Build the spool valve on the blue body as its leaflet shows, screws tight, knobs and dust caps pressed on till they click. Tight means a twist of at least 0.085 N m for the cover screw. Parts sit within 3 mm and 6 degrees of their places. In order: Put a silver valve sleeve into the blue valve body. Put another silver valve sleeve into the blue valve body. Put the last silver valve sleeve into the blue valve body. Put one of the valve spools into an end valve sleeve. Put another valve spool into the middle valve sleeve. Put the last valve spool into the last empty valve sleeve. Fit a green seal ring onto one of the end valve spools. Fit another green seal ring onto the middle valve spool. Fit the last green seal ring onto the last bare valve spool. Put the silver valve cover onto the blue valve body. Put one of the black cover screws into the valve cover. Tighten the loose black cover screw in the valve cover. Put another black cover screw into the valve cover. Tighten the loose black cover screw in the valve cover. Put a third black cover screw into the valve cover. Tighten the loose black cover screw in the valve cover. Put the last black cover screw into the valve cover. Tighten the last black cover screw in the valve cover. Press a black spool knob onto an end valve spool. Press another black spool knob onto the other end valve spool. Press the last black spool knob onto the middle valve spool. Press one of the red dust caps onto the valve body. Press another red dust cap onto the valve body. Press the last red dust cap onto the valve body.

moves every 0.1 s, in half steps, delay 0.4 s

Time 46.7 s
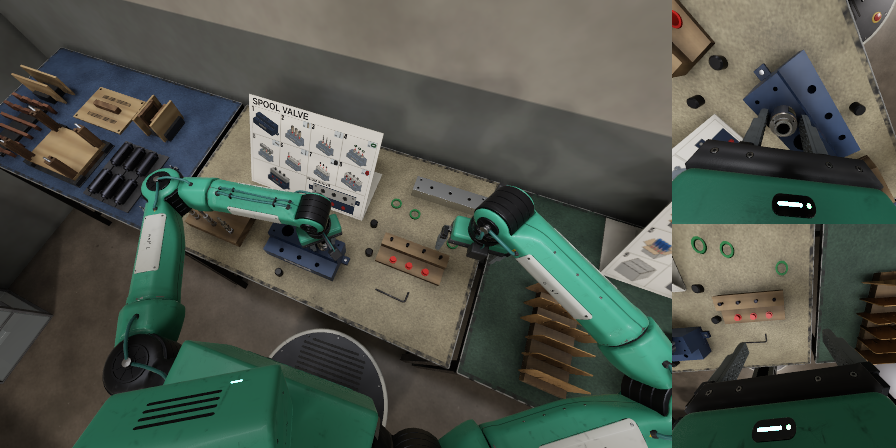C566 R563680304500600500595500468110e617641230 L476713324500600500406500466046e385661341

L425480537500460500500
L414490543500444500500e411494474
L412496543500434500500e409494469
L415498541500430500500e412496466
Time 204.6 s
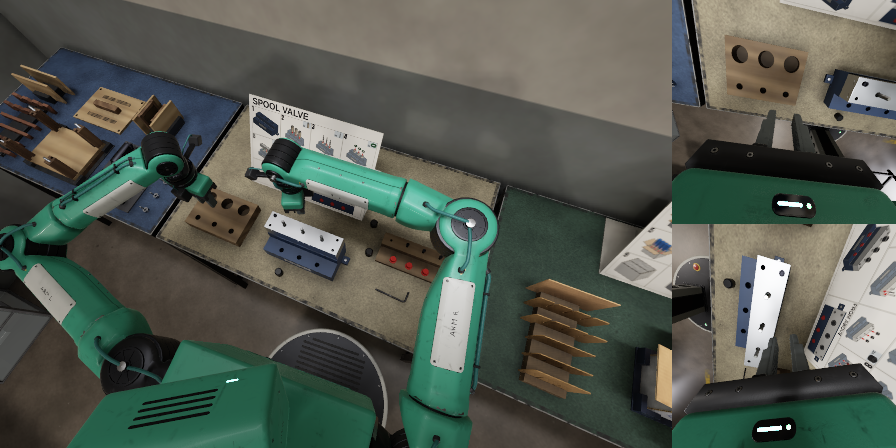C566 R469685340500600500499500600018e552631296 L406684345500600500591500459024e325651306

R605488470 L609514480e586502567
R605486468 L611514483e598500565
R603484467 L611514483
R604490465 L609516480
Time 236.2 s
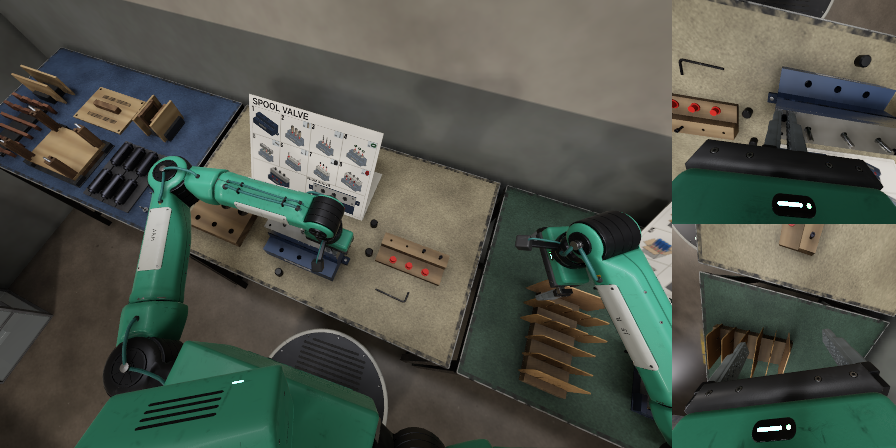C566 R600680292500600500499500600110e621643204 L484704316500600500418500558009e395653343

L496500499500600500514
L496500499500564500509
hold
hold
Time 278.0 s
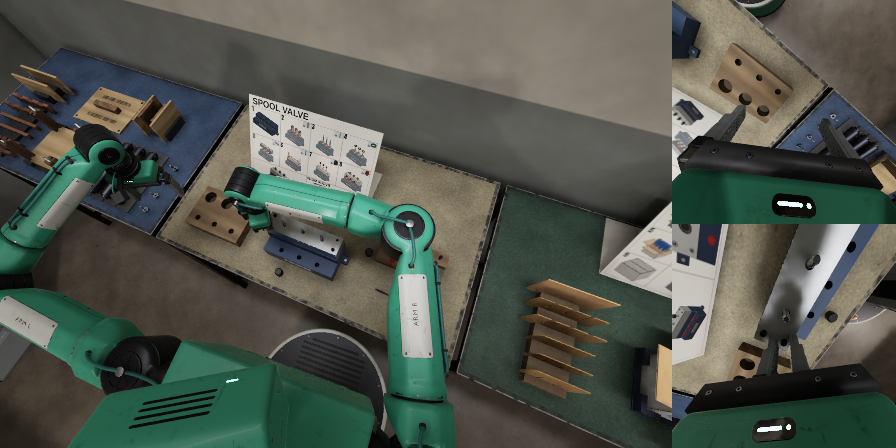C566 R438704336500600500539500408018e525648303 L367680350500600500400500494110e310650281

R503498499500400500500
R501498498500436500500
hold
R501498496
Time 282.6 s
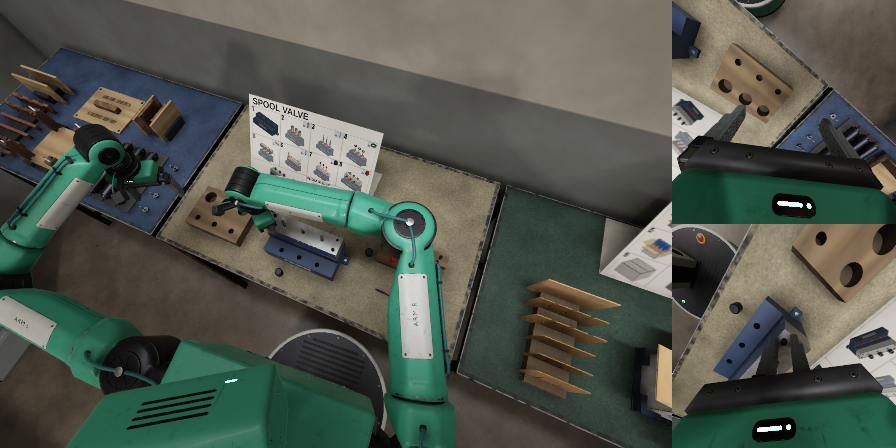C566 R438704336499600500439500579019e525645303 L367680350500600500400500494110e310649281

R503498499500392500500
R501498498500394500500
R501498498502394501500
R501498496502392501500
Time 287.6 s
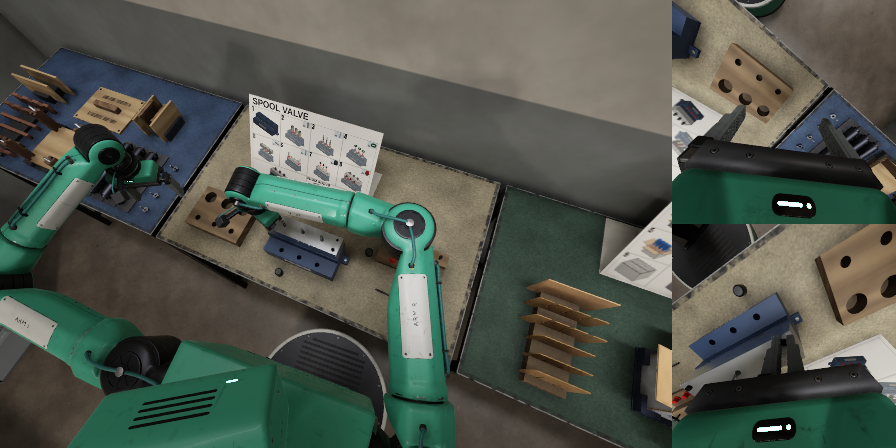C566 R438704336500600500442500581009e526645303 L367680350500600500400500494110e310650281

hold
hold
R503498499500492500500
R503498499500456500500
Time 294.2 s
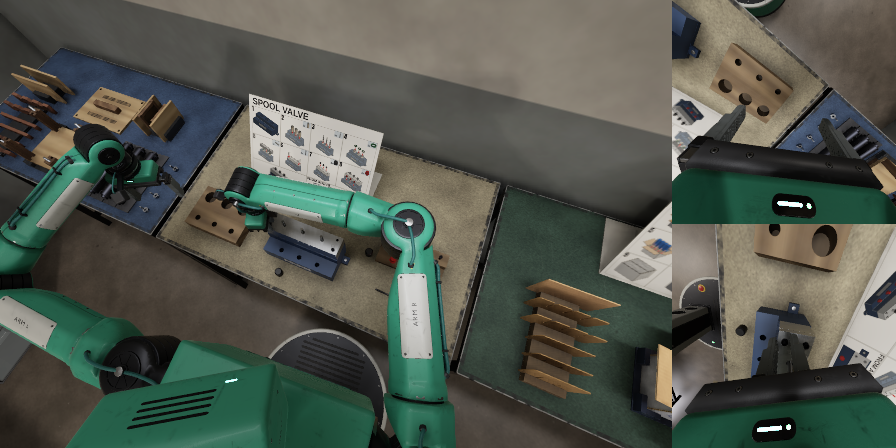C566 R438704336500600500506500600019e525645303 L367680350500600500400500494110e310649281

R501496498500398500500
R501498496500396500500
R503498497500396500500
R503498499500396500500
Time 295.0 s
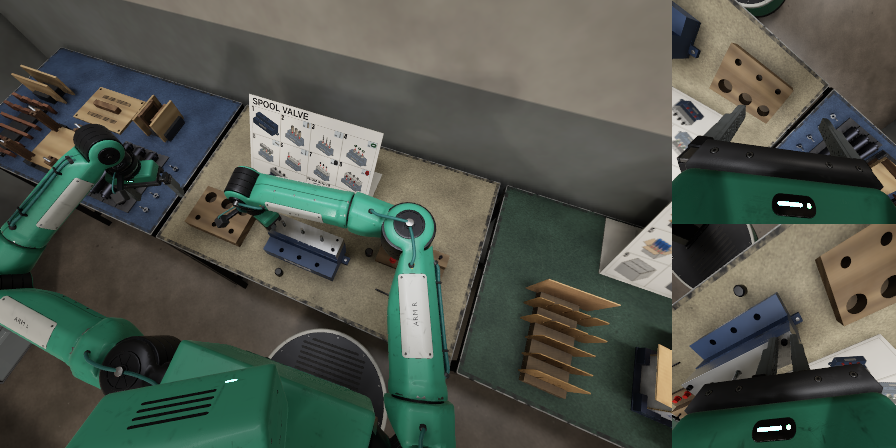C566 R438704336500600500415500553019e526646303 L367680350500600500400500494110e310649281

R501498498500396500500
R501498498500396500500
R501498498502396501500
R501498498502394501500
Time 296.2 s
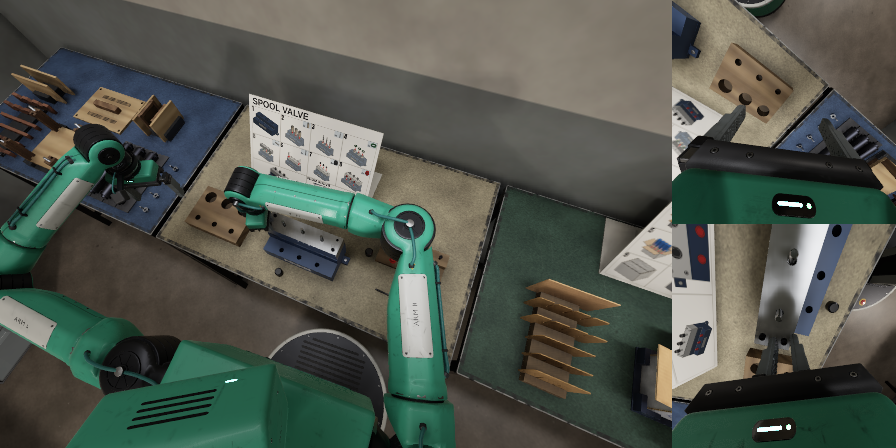C566 R438704336500600500520500402019e525647304 L367680350500600500400500494110e310649281

R501498498500394500500
R501498496500402500500
R503498497500438500500
hold
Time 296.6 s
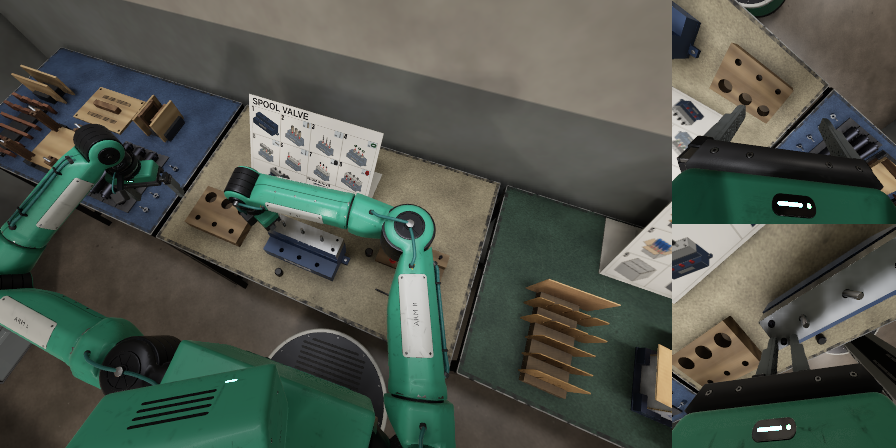C566 R438704336500600500583500444019e525648304 L367680350500600500400500494110e310649281

hold
R501498498500500500482
hold
hold
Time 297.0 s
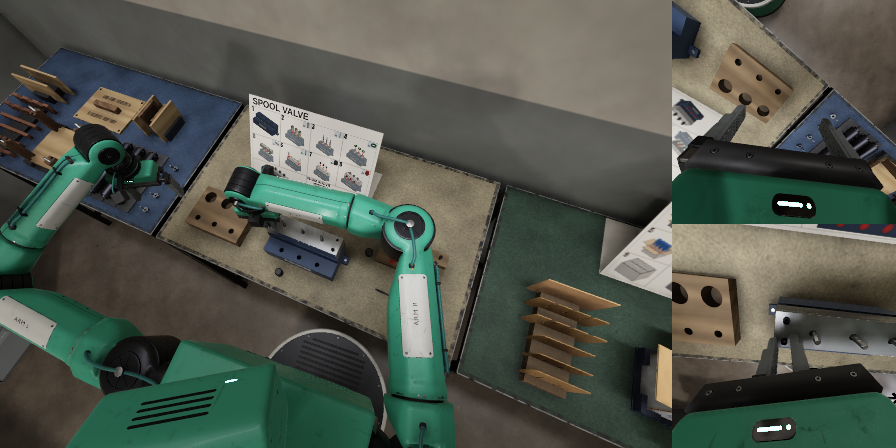C566 R438704336500600500599500488019e526648304 L367680350500600500400500494110e310649281

hold
hold
hold
R501500496500546500500e496508501
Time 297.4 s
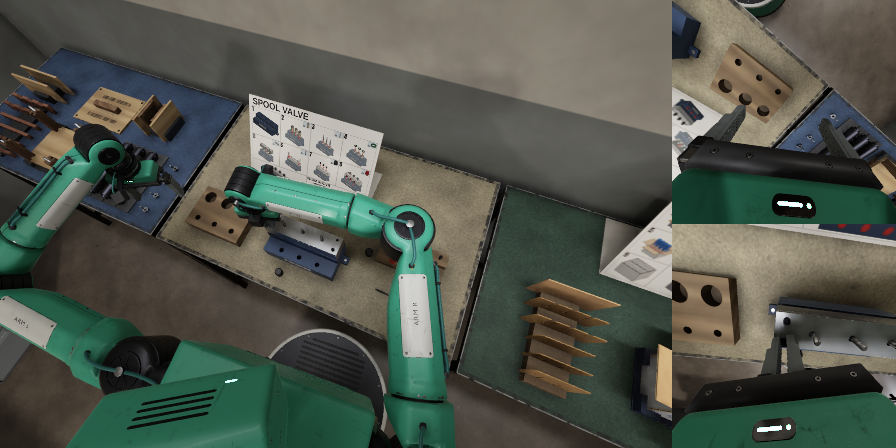C566 R438704336500600500599500488009e526648304 L367680350500600500400500494110e310649281

R501500496500590500500
R501502496500606500500
R501502496500608500500
R499502496500608500500
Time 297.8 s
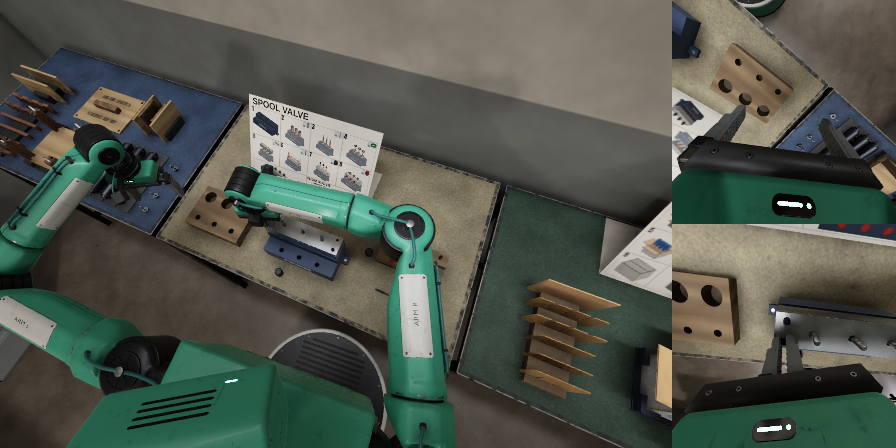C566 R438704336500600500597500476008e526648304 L367680350500600500400500494110e310650281

R499502496500608500500
R499504496500608500500
R499504496500608500500
R501504496500608500500
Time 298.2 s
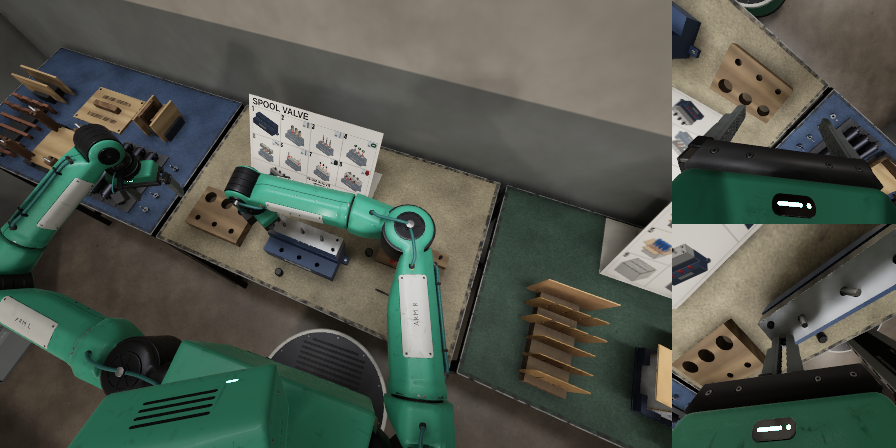C566 R438704336500600500551500414008e526648303 L367680350500600500400500494110e310650281

R501506496500610500500e493510502
R501506496500610500500
R501506496500608500500
R501506496500608500500
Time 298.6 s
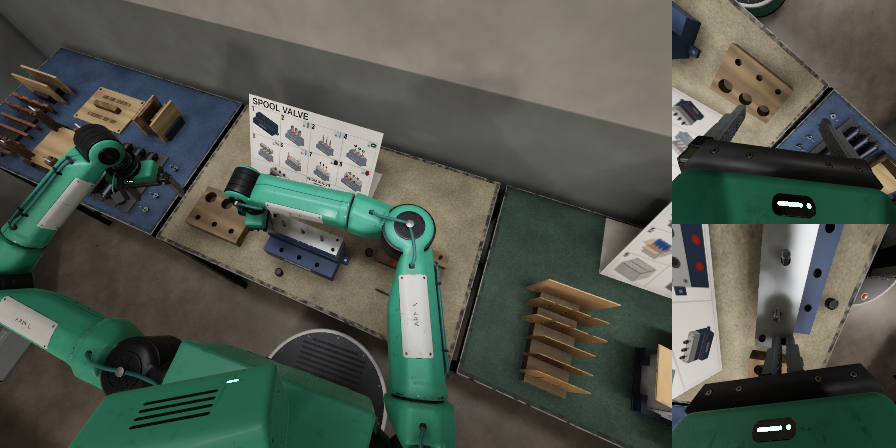C566 R438704336500600500474500403008e526647303 L367680350500600500400500494110e310650281

R501508496500610500500
R501508496500610500500
R501508498500604500500
R501508498500576500500
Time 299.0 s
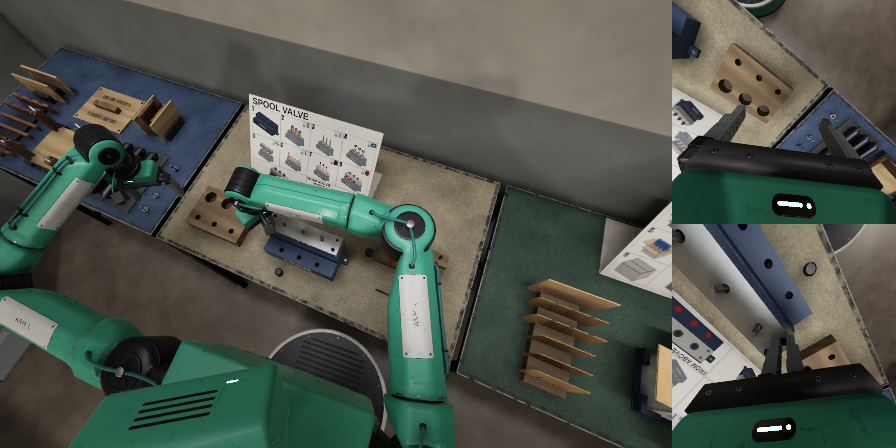C566 R438704336500600500413500451009e526647303 L367680350500600500400500494110e310650281

R501510498500546500500
R501512498500534500500
R501514498500532500500
R501514498500530500500
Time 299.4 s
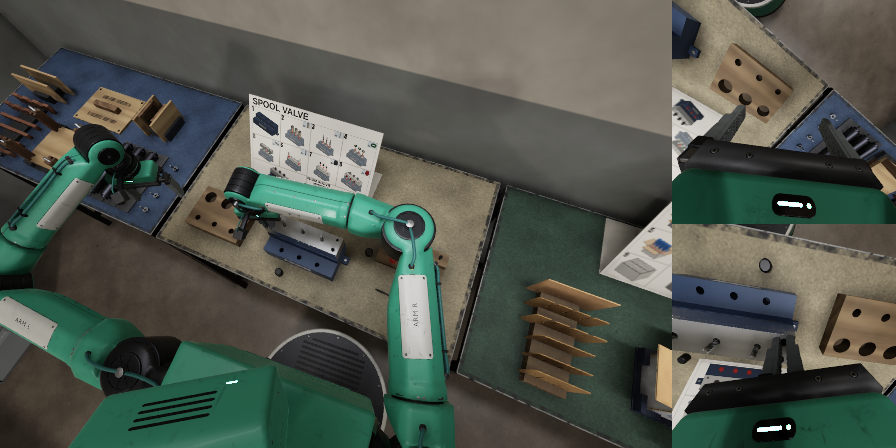C566 R438704336500600500402500519008e525647303 L367680350500600500400500494110e310650281

R501514498500530500500
R501514498500530500500
R501514498500530500500
R501514498497530501500
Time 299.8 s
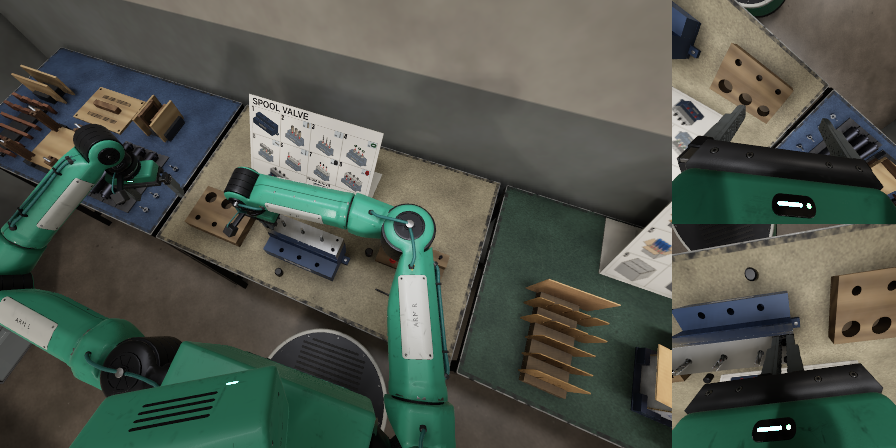C566 R438704336500600500409500541009e525646303 L367680350500600500400500494110e310650281

R501514498497530501500
R501514498500530500500
R501514498500528500500
R501514498500528500500
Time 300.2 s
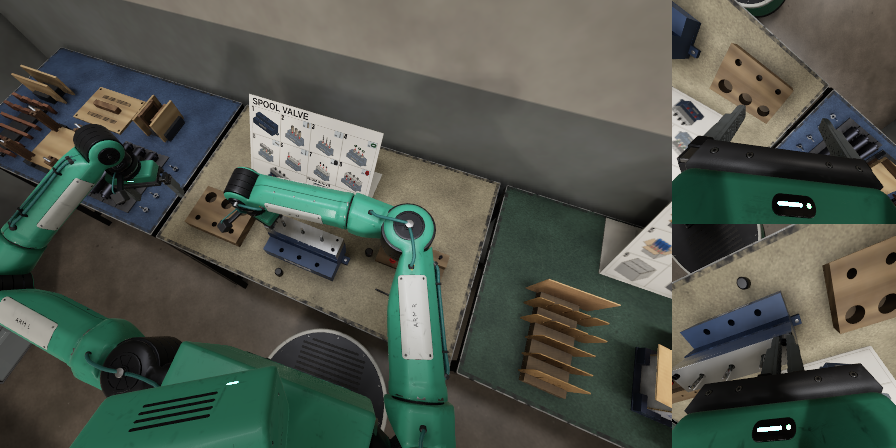C566 R438704336500600500420500560009e525646303 L367680350500600500400500494110e310650281

R501514498500530500500
R501514498500530500500
R501514498500528500500
R501514496500528500500
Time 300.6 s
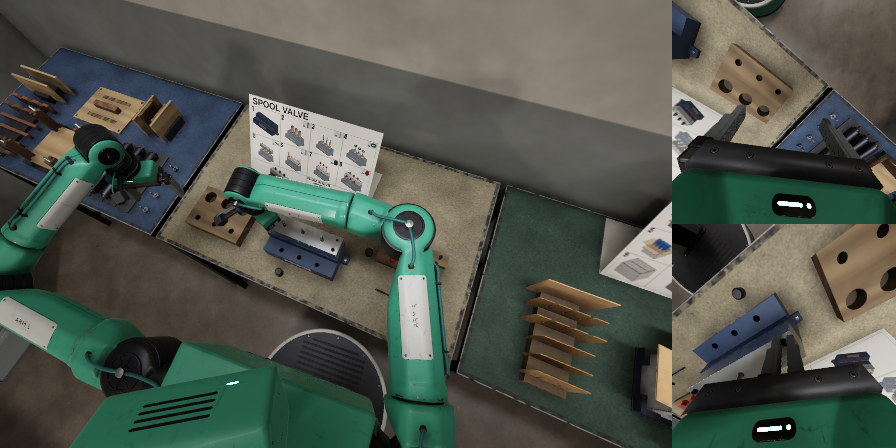C566 R438704336500600500435500576009e525646303 L367680350500600500400500494110e310650281

R501514496500530500500
R503514497500530500500
R503514497498528499500
R503514497498528499500
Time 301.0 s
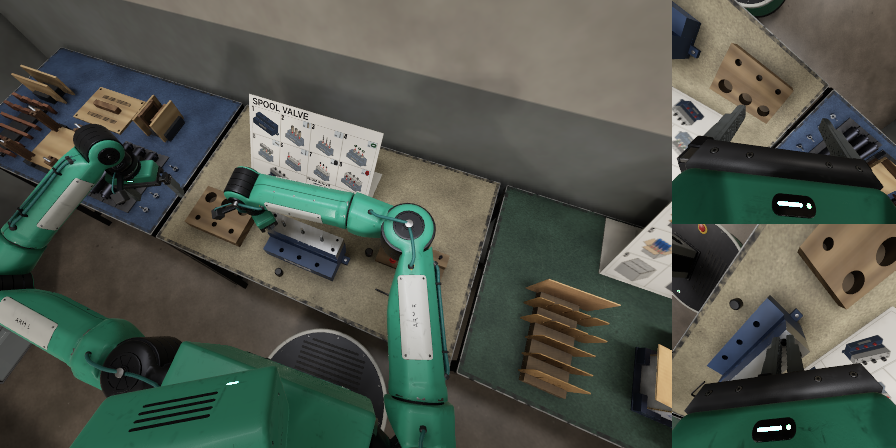C566 R438704336500600501453499588008e525645303 L367680350500600500400500494110e310650281

R501514496500530500500
R503514497500530500500
R503512497500528500514e497514501
R503508497498518499510
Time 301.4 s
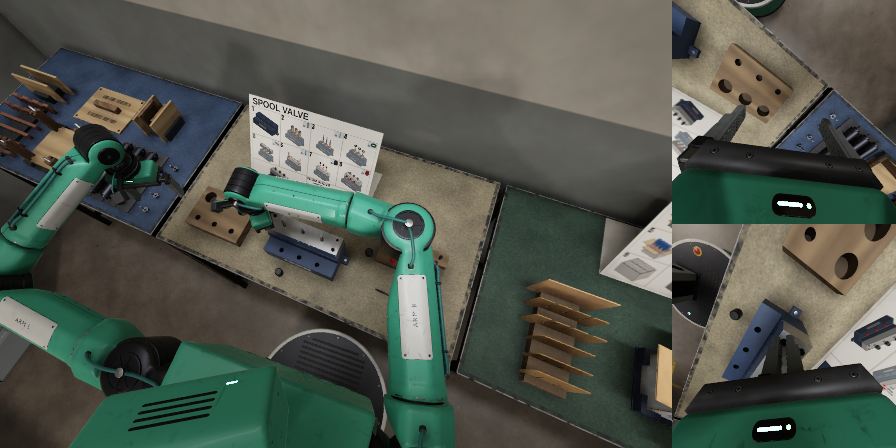C566 R438704336500600500472500596008e525645303 L367680350500600500400500494110e310650281

R501498496497500501500
R501496498500456500500
R501496496502412501500
R501496496502392501500
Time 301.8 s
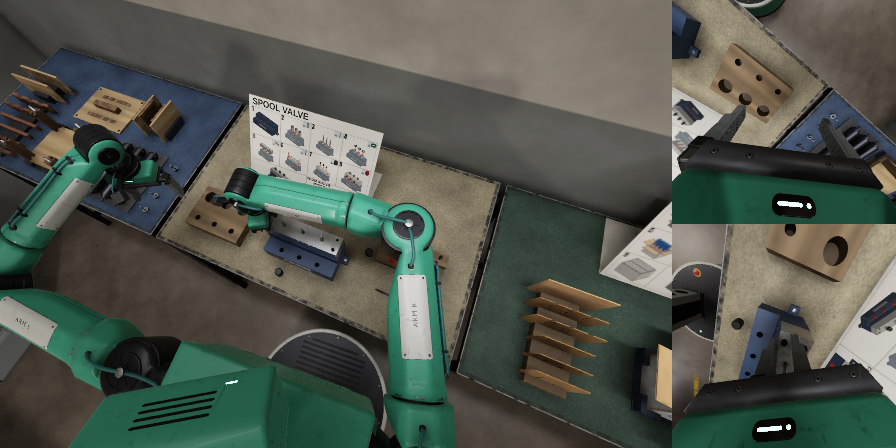C566 R438704336500600500490500600019e525646303 L367680350500600500400500494110e310650281

R501496496500388500500
R501498498500388500500
R501498498500390500500
R501498498500390500500
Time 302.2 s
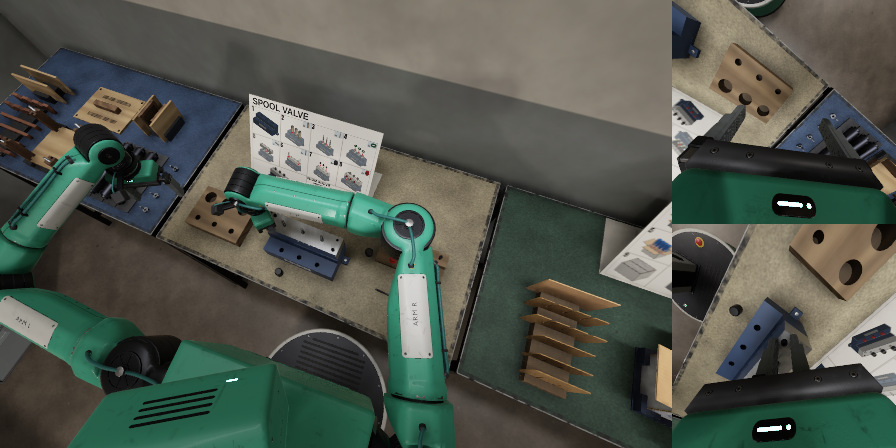C566 R438704336500600500442500581018e526646303 L367680350500600500400500494110e310650281

R501498498502396501500
R501498498502434501500
R503498497500474500500
hold
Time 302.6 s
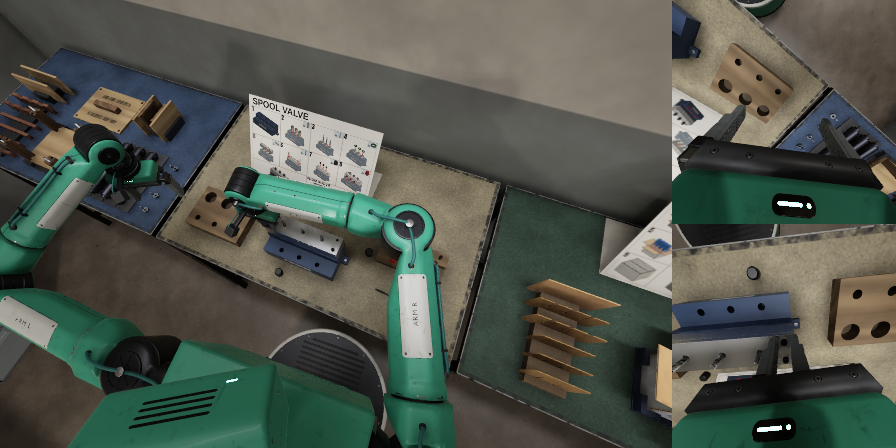C566 R438704336500600499401500513018e525647303 L367680350500600500400500494110e310650281

R501498498500500500482
hold
hold
hold
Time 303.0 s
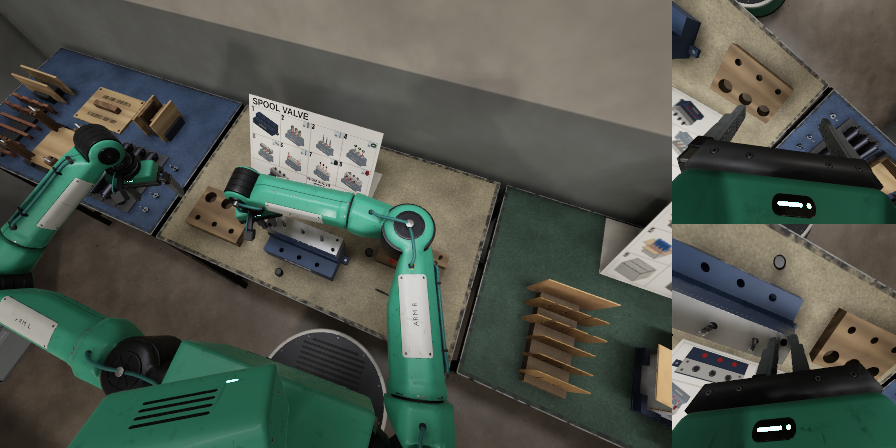C566 R438704336500600500402500482018e526647303 L367680350500600500400500494110e310650281

R501498498502508501500
R501500498502546501500
R501500498500586500500
R501500496500604500500
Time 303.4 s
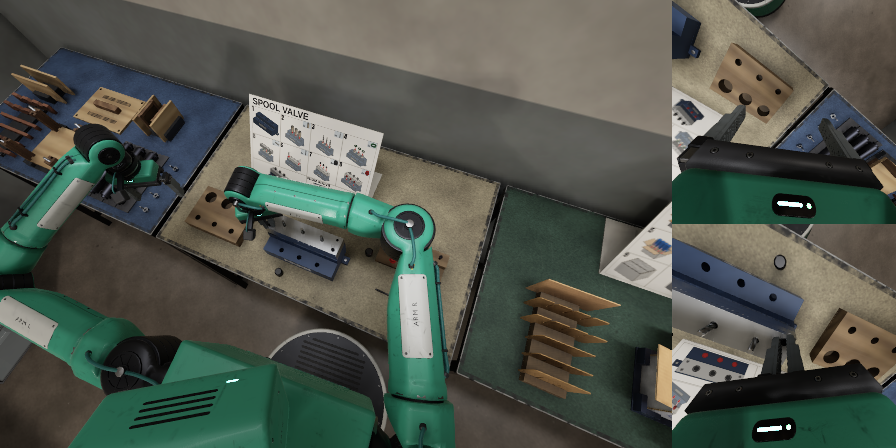C566 R438704336500600500402500483009e525647303 L367680350500600500400500494110e310650281

R501500496500602500500
R501502496499578502500
R501504498500550500500
R501504498500536500500
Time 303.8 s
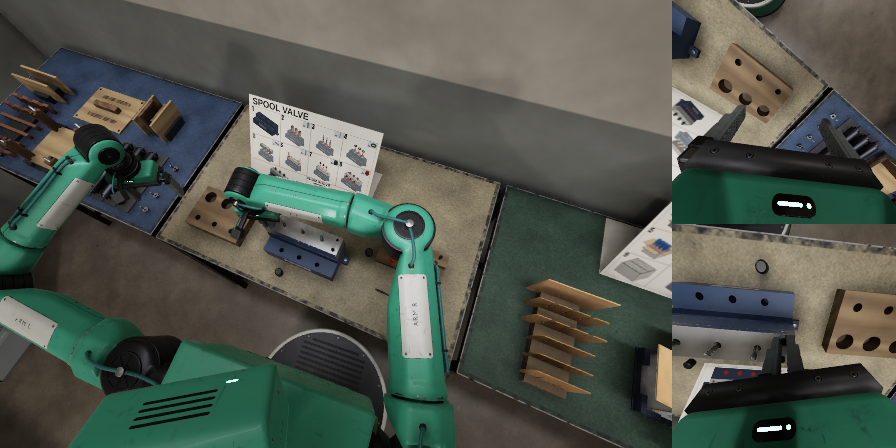C566 R438704336500600500406500534009e525646303 L367680350500600500400500494110e310650281

R501506496500532500500
R501506496500532500500
R503508497500532500500
R503508497500532500500
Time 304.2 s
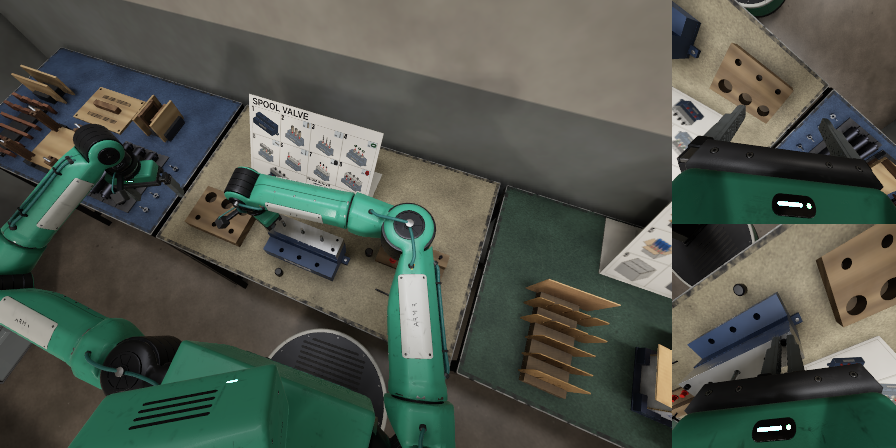C566 R438704336500600500429500571009e525646303 L367680350500600500400500494110e310650281

R503510497498532499500
R503510497498532499500e493514502
R503510497500534500500
R503510497500534500500
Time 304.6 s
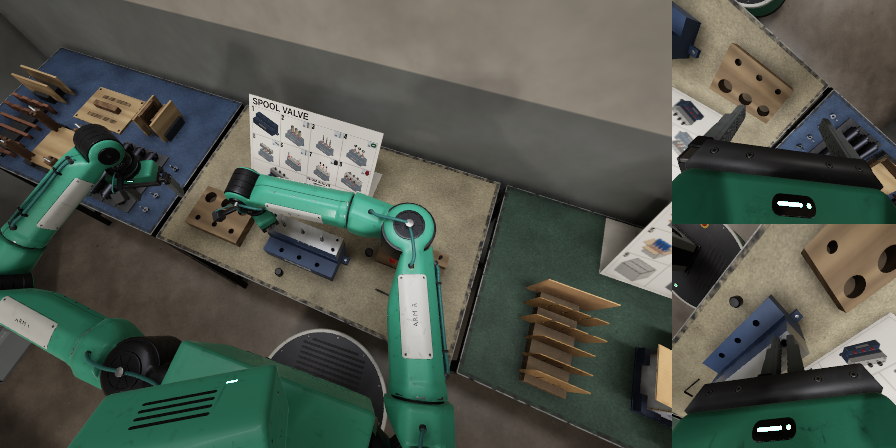C566 R438704336499600501448499586009e526646303 L367680350500600500400500494110e310650281

R503510497500532500500
R501510496500534500500
R501510496500532500515
R501504496500520500510
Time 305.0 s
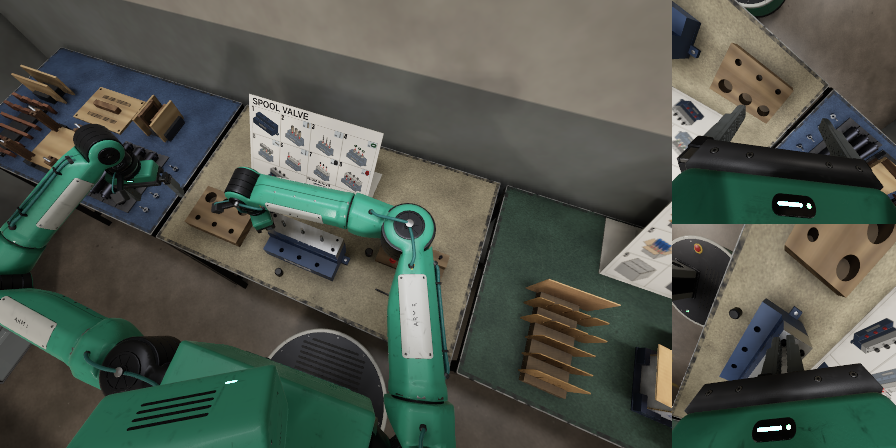C566 R438704336500600500470500596009e525646303 L367680350500600500400500494110e310649281

R502498494
R501496492
R501494496
R501494498
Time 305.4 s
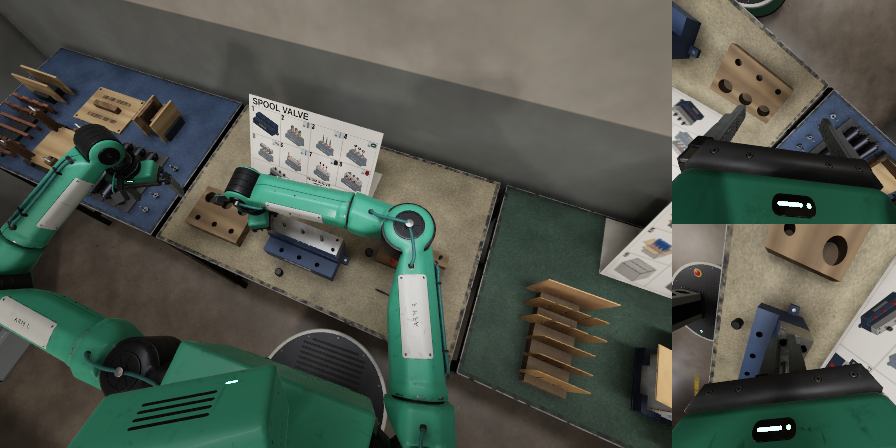C566 R438704337500600500491500600023e525646303 L367680350500600500400500494110e310649281

hold
hold
R503476497500500500505
R508456495500498500500
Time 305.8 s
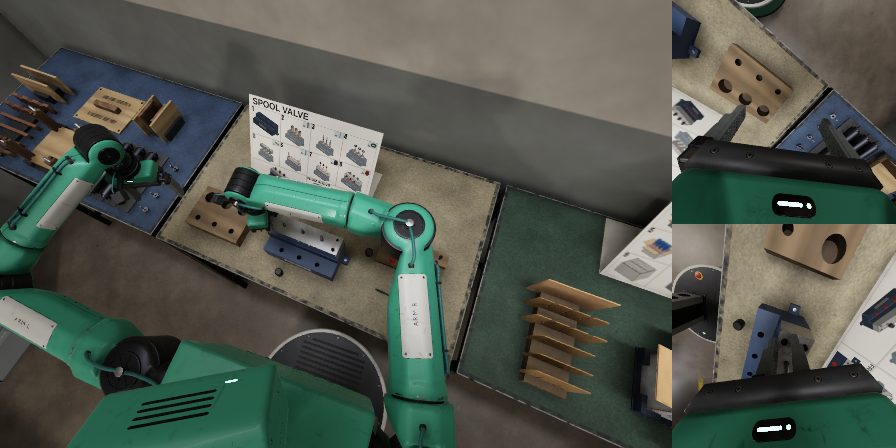C566 R438704336500600500491500600019e525646303 L367680350500600500400500494110e310649281

R533446491500490500500
R562448486500478500500
R586456485500458500500
R594468481500442500500
R594478481500434500500
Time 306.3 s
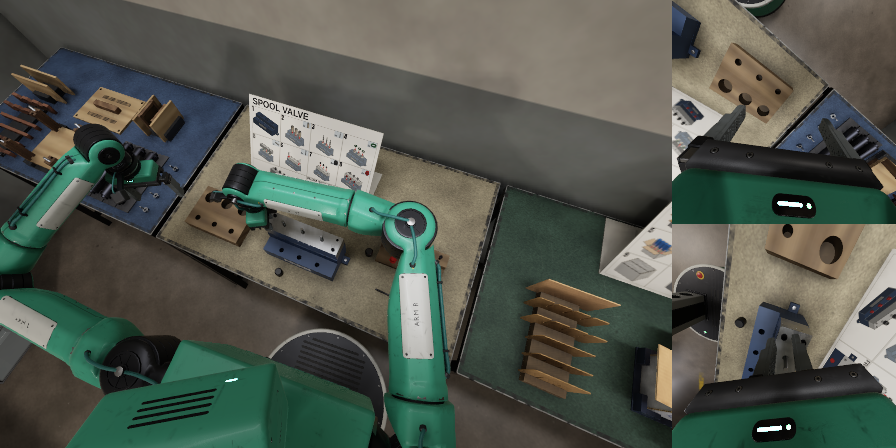C566 R439698336500600500489500599024e528642303 L367680350500600500400500494110e310649281

R590486482500430500500
R590492482500428500500
R590494482500428500500
R590496482498428499500
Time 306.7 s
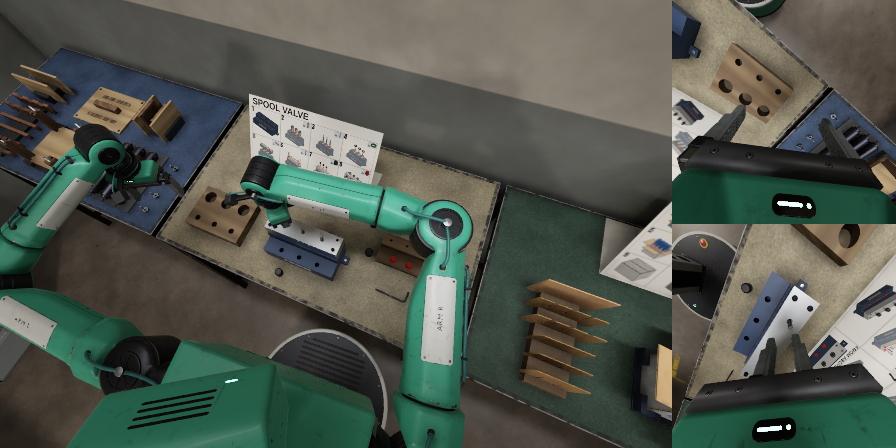C566 R457690333500600500457500590024e547639299 L367680350500600500400500494110e310649281

R590498482499430497500
R590500482501430498500
R590504482500428500500
R590506482500428500500
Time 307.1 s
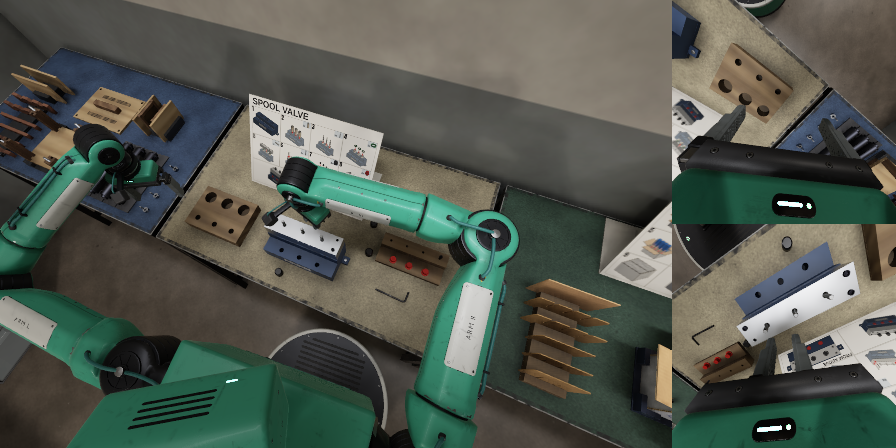C566 R476688329499600500417499556024e565641293 L367680350500600500400500494110e310649281

R590508482500428500500
R590510482500428500500
R589512483500428500500
R587514483501430498500
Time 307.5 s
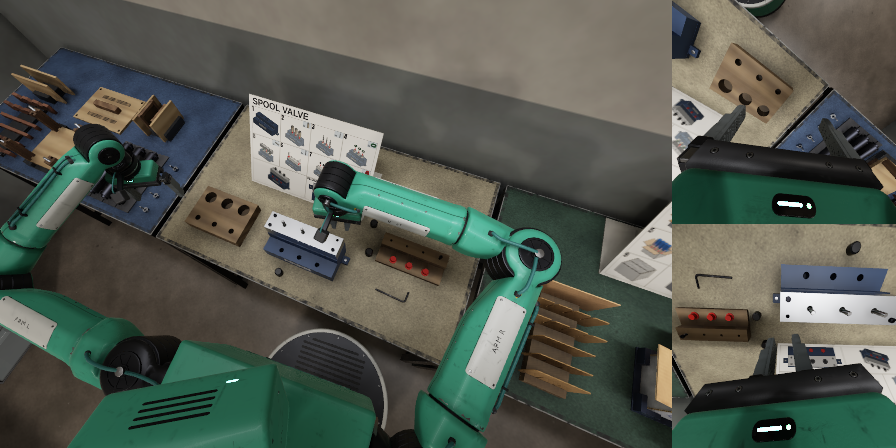C566 R495689326500600500400500507024e580643284 L367680350500600500400500494110e310649281

R587518483501430498500
R588520481498428499500
R588520481498428499500
R585522482500428500500
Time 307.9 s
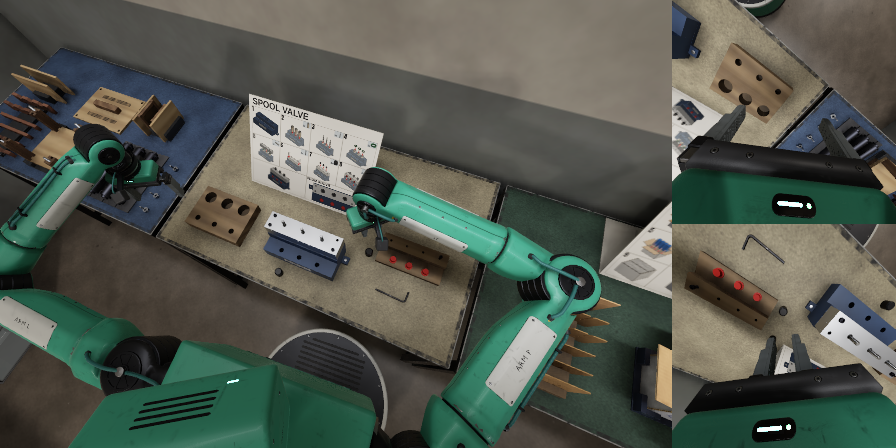C566 R514691323499600500410500455024e594647272 L367680350500600500400500494110e310649281

R585528484500428500500
R585532484500428500500
R585536482500432500500
R583544481501442498500
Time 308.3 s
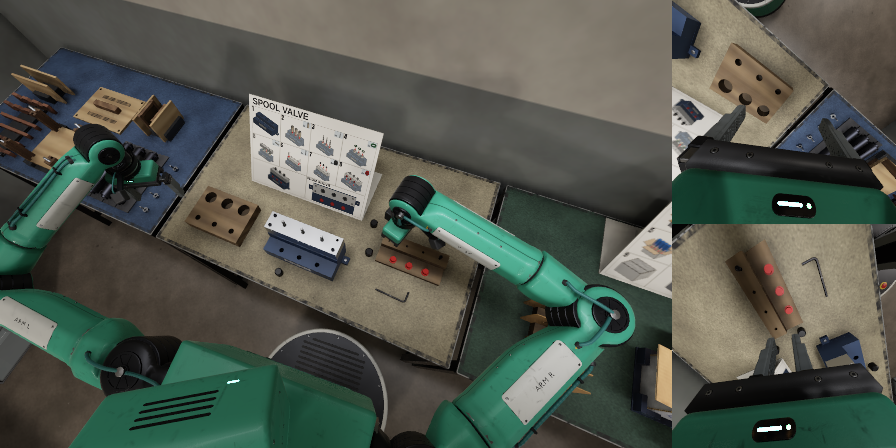C566 R533696319500600500445500416024e605651258 L367680350500600500400500494110e310649281

R578550484501454498500
R557548489500472500500
R533544491
R515532495500498500500
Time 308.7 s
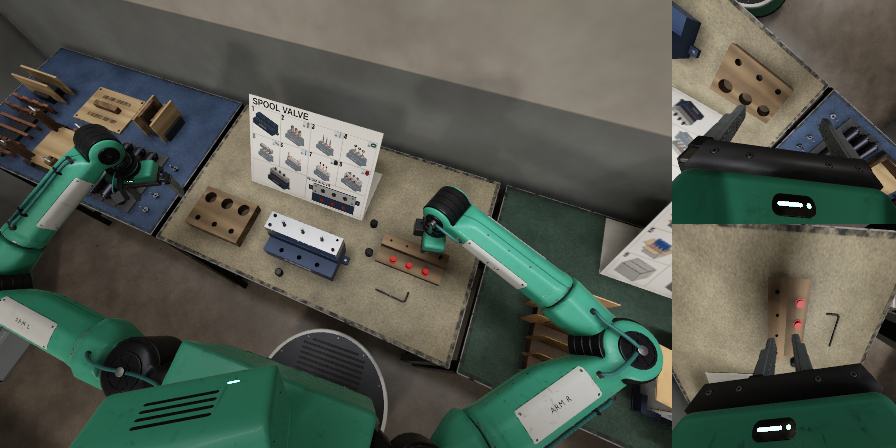C566 R551703316500600500493500400024e612655244 L367680350500600500400500494110e310649281

R503522497e500502500
R501510498
R501504498
hold
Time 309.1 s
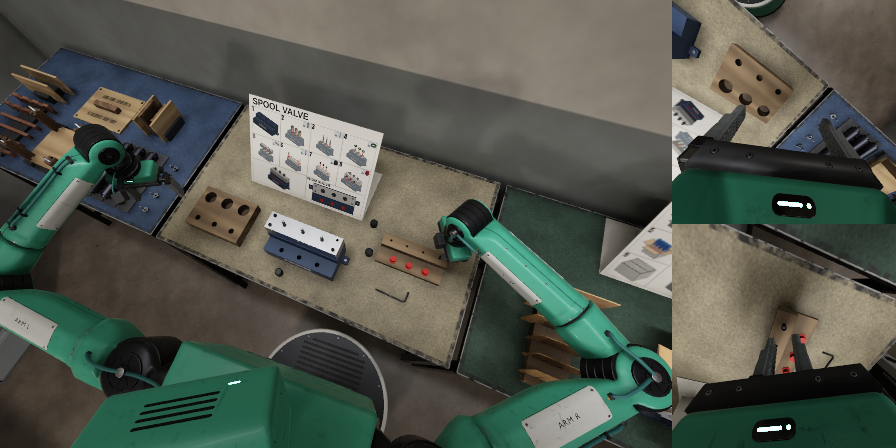C566 R561714314500600500510500400024e615659238 L367680350500600500400500494110e310649281

hold
hold
R499508497
R499518497
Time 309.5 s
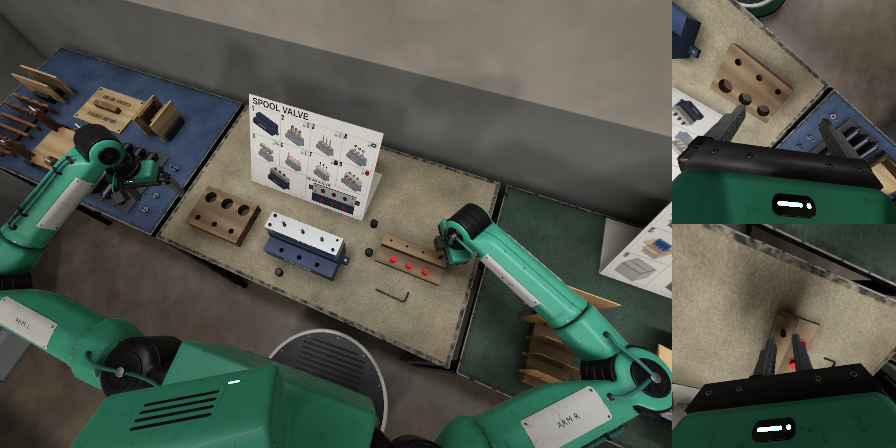C566 R561716314500600500510500401024e615659238 L367680350500600500400500494110e310649281

R501526498
R501524498502498501500
R501520498
R501512498
R501506498
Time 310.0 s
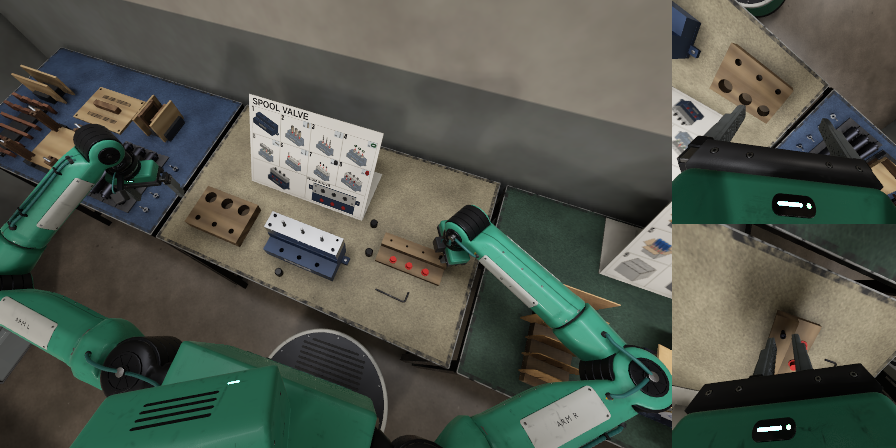C566 R561719314500600500510500400024e614660238 L367680350500600500400500494110e310649281

L501498498
hold
R501498498501500498476
hold
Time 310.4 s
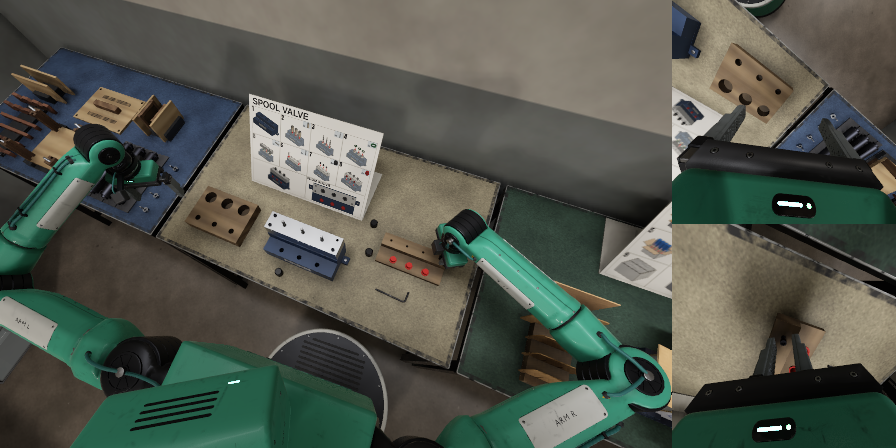C566 R561723314500600500511500401024e614662238 L367680350500600500400500494110e310649281

R501498498500500500500
hold
hold
R501488498
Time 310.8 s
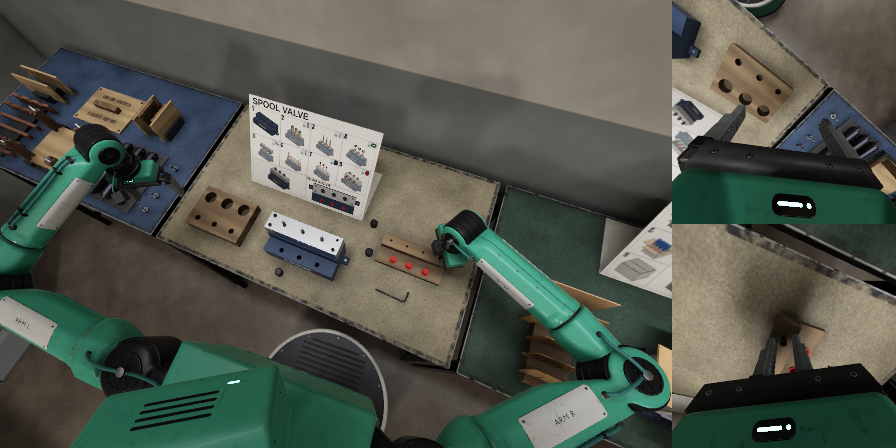C566 R561723314500600501511500401009e614662238 L367680350500600500400500494110e310649281

R501476498
R501462498
R501454496
R501456496
